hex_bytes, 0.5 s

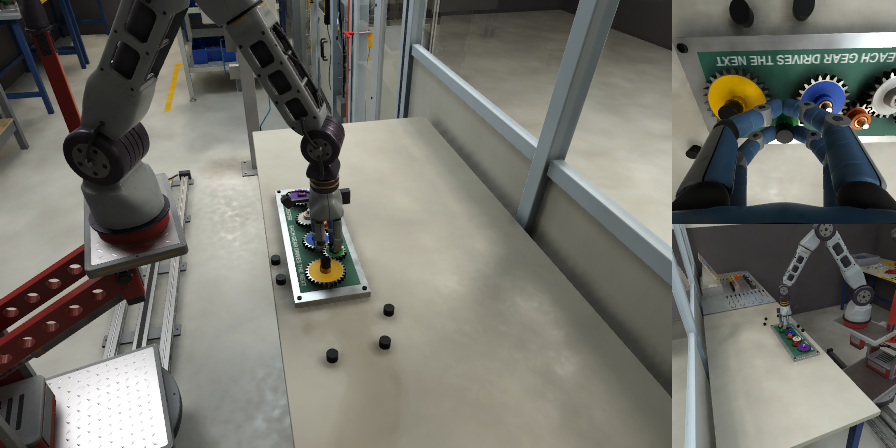R -23 641 778, 1 100 0, -21 0 98, 0, tips 19 -7 144, 18 4 143, -18 16 146, -18 -15 146. Base. Camera 1548, 0 60 80, 100 0 0

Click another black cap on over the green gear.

8028007A7800800800C4E8006D485180097586980099B88D800676884800800800
